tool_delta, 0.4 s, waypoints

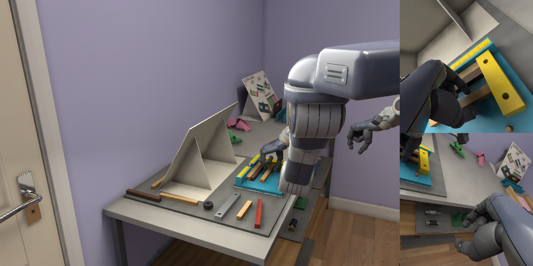R 557 450 1093, -9 98 15, -49 -18 86, 11, tips 15 28 124, 15 65 125, 6 44 74, -10 40 66, -22 39 60. L 260 548 1159, -2 100 0, 89 1 -46, 12, tips 15 -28 125, 15 -65 125, 7 -45 71, -10 -40 65, -21 -39 58. Base. Camera 596, -1 32 95, 100 4 0

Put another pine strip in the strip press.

R500500500500500500501t500500500i500500500m500500500r500500500l500500500 L490534490500500500498t500499499i500501500m500501503r500500501l500500501 B500500500
